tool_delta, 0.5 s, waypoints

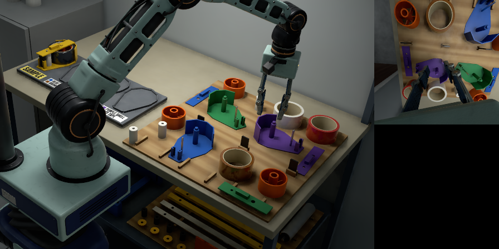R 294 811 1276, -2 100 -1, -95 -1 31, 46. Base. Camera 954, 4 57 82, 100 -7 0

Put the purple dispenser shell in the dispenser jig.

R447488530500499495495 B500500500
